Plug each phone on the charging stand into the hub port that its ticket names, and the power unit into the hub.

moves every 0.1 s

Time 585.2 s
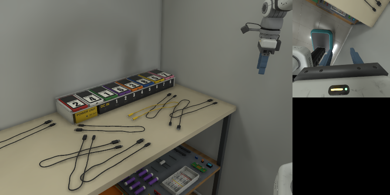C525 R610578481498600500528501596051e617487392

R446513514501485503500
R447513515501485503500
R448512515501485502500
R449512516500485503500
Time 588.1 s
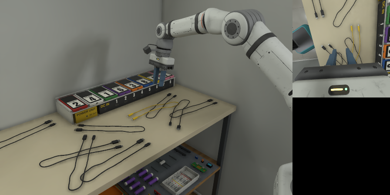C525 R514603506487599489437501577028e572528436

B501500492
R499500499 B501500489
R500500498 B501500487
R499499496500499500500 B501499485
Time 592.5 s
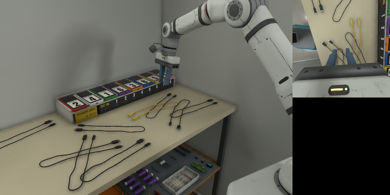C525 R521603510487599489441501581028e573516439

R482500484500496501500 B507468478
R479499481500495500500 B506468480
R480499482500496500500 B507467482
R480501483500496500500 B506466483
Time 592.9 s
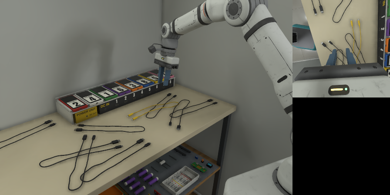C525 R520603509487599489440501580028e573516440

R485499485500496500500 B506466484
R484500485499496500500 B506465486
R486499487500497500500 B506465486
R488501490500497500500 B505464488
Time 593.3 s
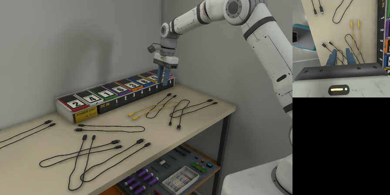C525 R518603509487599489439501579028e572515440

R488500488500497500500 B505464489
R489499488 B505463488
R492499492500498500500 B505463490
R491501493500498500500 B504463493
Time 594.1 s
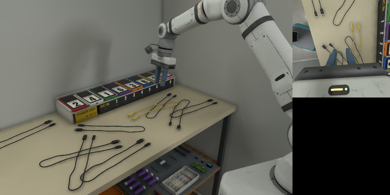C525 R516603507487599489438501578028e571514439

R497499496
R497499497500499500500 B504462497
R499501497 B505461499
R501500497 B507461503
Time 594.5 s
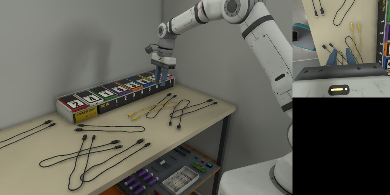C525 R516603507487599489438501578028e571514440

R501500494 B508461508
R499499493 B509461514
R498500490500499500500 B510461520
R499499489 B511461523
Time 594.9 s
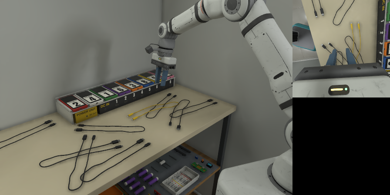C525 R516603507487599489438501578028e571512441

R502500490 B512461528
R503500491 B513461533
R504500490 B515462538
R504500489 B516462543
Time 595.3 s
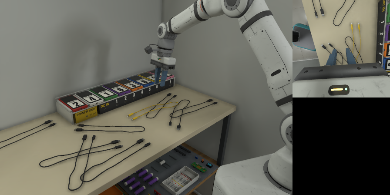C525 R515603507487599489437501578028e571510441

R506499489 B517463547
R508499489500501500500 B518464550
R511500492 B518465552
R513500493500502500500 B519465553
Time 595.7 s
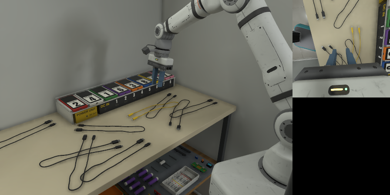C525 R512603504488599488435501576028e569506442

R517499493500502500500 B520466554
R518500494500503500500 B521467555
R519501496500503500500 B522468557
R519500495500503500500 B522469558
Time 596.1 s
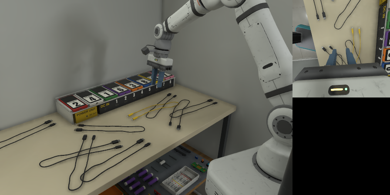C525 R512603504487599488435501576028e569503444

R520499495500503500500 B522470558
R521500495499504500500 B522471559
R522499495500504500500 B523472558
R521500496500504500500 B524473559
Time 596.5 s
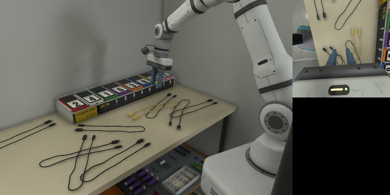C525 R511603503487598488434500575028e568500445

R522500496500504499500 B523473560
R522500496500504499500 B523474559
R521500497500503500500 B523476558
R522500497500503500500 B523476559
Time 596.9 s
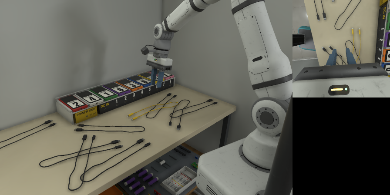C525 R511603503488599488434501575028e567497447

R521500497500504500500 B522477558
R521500497500504500500 B521478557
R520500498500504500500 B521479556
R520500498500503500500 B521480555
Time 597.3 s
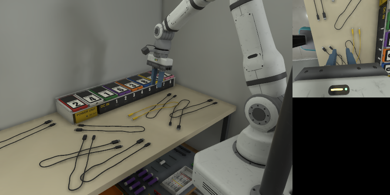C525 R512603503487598488434500575028e567494448

R519500498500503499500 B520480554
R518499498500503499500 B518481553
R517499499500503500500 B517482552
R516500499500503500500 B516483550
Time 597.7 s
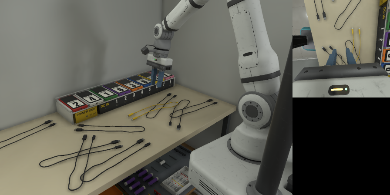C525 R511603503487599488434500575028e566492450

R515500500500503500500 B515483547
R515500500499503500500 B513484544
R514500502500503500500 B511484541
R513500503500503500500 B510485537
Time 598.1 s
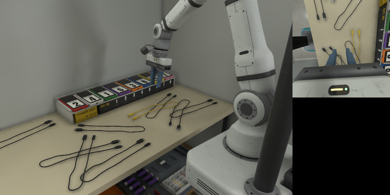C525 R511603503487598488434501575028e565491451

R513500503500503500500 B509485532
R511500505500503500500 B507485528
R510500504500503499500 B505486524
R509499504500503499500 B504486519
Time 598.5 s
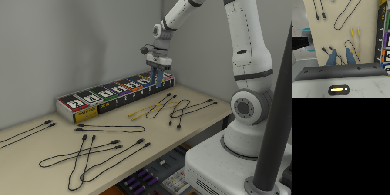C525 R511603504487598488434501575028e564490451

R508500505500502500500
R506501506500502500500
R506500505500502500500
R505499504500502500500
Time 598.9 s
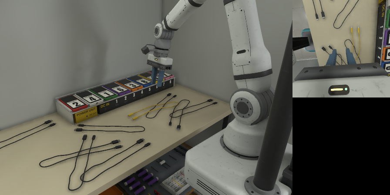C525 R512603505487598488435501576028e565490452

R504500503
R503500502500501500500
R502500501
hold
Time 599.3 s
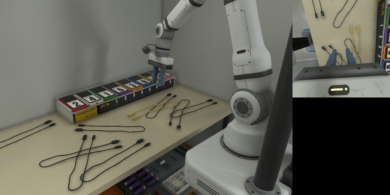C525 R513603506487598488436501577028e565490452

R501500500
R501500500
hold
R498501501500500500494 B500500500
R494504502500499500500
R487510504500498500500
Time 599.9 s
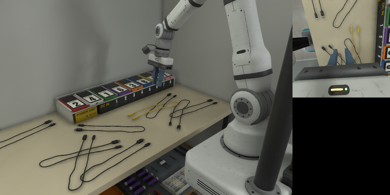C525 R513603506487598488436501577023e564491453

R478517506500497500500
R470523508500496500500
R465529510500496500500
R462531511500495500500
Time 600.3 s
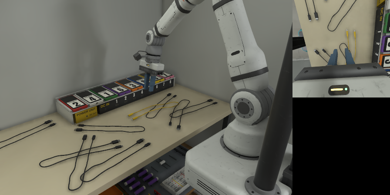C525 R502612509488598487432501573022e555496461

R462531511500495500500
R464532510501495500500
R466535510501496501500
R472539508500497501500
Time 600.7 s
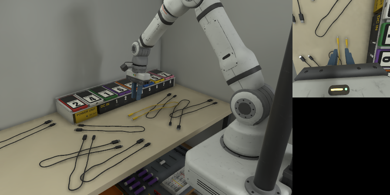C525 R489624513490599487428502569022e542507470

R482541505500498501500
R492535502
R497524501
R500513501
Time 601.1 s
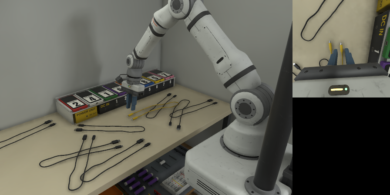C525 R482639515489599486426501567022e534516476

hold
hold
R500499500
hold
hold
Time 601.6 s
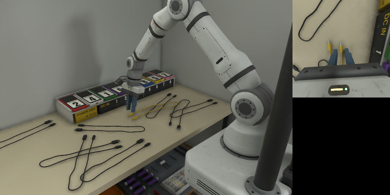C525 R482641515489599487426501567022e534516477

R500501500
R500502500
R499504500
R499505500
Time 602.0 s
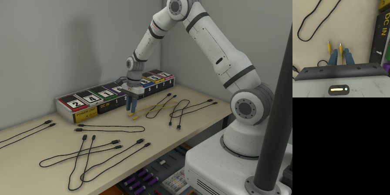C525 R482642515489599487426501567022e534517477

R499505500
R500505500
R500505500
R500506499
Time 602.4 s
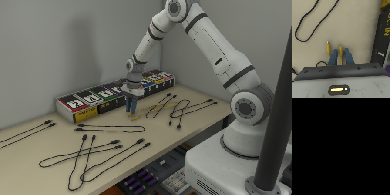C525 R482644515489599487426501567022e533518478

R500506499
R500506499
R500506500
R500505500
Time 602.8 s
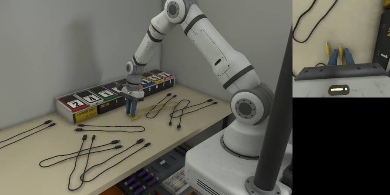C525 R481647515489599487426501567022e532520479

R500503500
hold
hold
R500501500500500500478
hold
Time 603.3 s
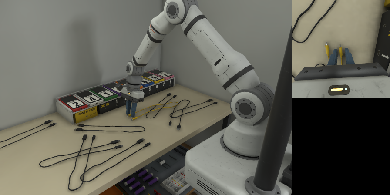C525 R481647515489599487426501567020e532520479

hold
hold
hold
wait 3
R500497500500502500500
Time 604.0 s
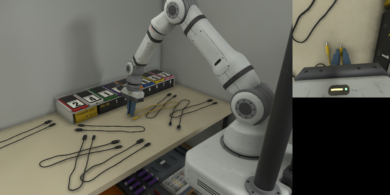C525 R481647515489599487426501567009e532520479

R499493500500504500500
R498486499500508500500
R498483499500512500500
R496485499500515500500
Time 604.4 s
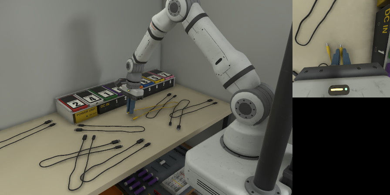C525 R481644515488599488432501573009e533517477

R494489499500517500500
R491494498500518500500
R490497498500519500500
R490499498500519500500
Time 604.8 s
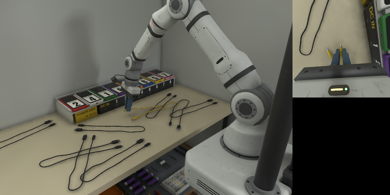C525 R478640515485599491454501589009e533515474

R490499498500519500500
R491499497500518500500
R491500497500518500500
R491501498500519500500
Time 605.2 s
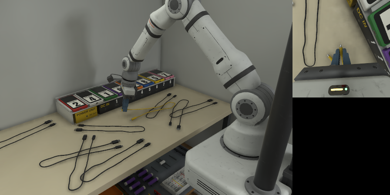C525 R474640514484599495478501598009e532515473

R491501499500519500500
R491501499500519500500
R492500498500518500500
R491500497500518500500
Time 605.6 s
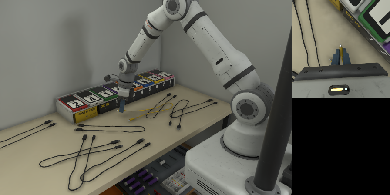C525 R470640513483599499504501600009e530516471

R491500498500519501500
R491500498500519500500
R491500498500519500500
R491500498500518500500
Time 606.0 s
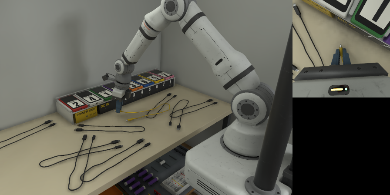C525 R467640512484599504530501595009e528516469

R491501498500519500500
R491501498500519500500
R490501499500519500500
R489502501500518500500
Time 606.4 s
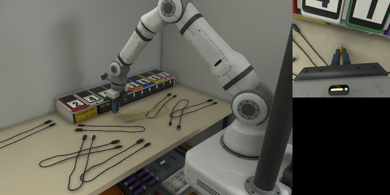C525 R463641512485599507551501586009e525518468

R488503502500518500500
R486504506500516500500
R484505511501514500500
R486505513501510500500
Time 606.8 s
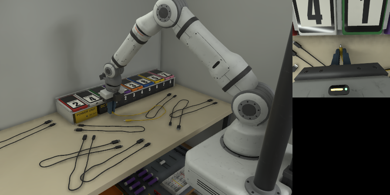C525 R457642514488599511571501570009e521522468

R490504511500506500500
R496502506
R499501503500501501500
hold
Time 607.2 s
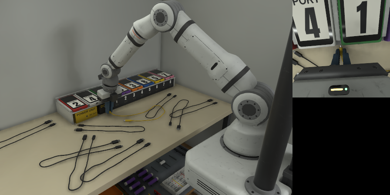C525 R455644517488599512575501566009e519525470

R500499500
hold
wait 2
R499500501
R497500502
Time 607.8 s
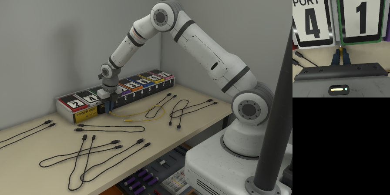C525 R455644518488598512575501566009e519525470

R497500502500500499500
R498500502
hold
R499499502
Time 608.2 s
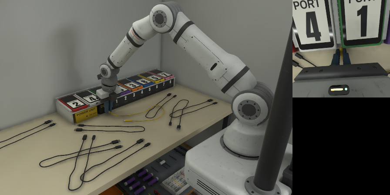C525 R454644518489599512575501566009e519526470

hold
R498499502
R498500502
R498500502
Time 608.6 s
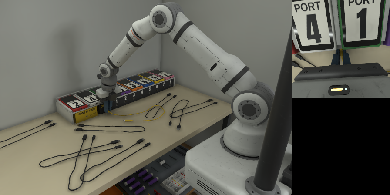C525 R453643519489599512575501566009e518526470

hold
R498500502
hold
R498500503
R497500503
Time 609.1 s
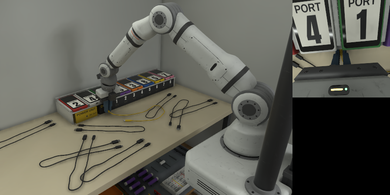C525 R453643519489599512575501566009e518527471

R497500503
R497500503
R496500503
R496500504
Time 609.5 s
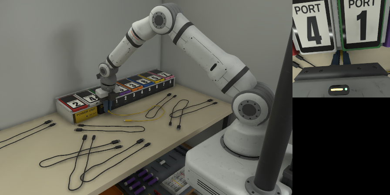C525 R453643520489599512575500566009e518527471

R496500505
hold
hold
hold
R499500501
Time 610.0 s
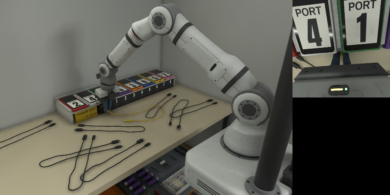C525 R452643520489599512575501566009e518528471

hold
R500501500
R501501500
hold
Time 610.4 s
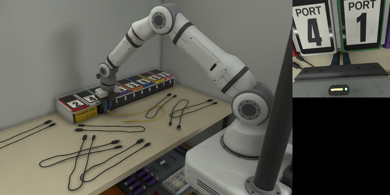C525 R452643520488599512575501566009e518527471

hold
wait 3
R501501500500500500514
hold
hold
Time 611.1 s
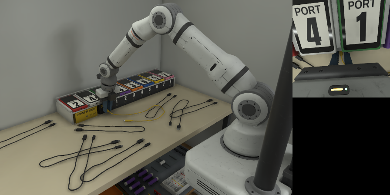C525 R453644520488599512575501566019e518527471

hold
hold
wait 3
R500494498
R501489497500499500500
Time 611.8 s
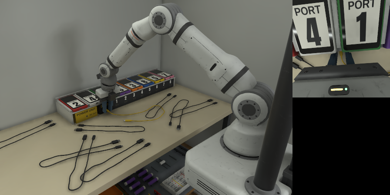C525 R453643520488599512575501566023e518527471

R506482494500496500500
R512479490500492500500
R516484487500487500500
R518492485500483500500
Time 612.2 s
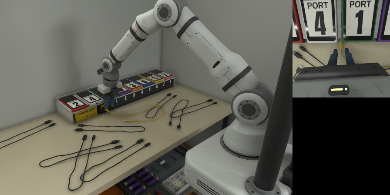C525 R456636516487598511568501574023e523520468

R520500486500481500500
R521501486500480500500
R522501486500480499500
R521500487500481499500
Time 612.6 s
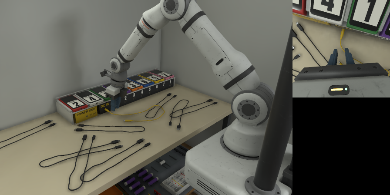C525 R463636512484598508548501587023e528514466

R522500486499481499500
R522500486499481500500
R522501486500480500500
R521502486500481500500
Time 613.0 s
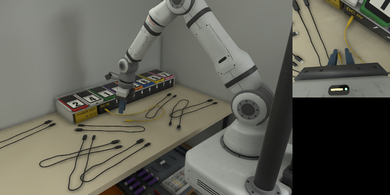C525 R473637505483599503520501598023e532510465

R520504487500483500500
R518507489500485500500
R511511494500491500500
R505512498
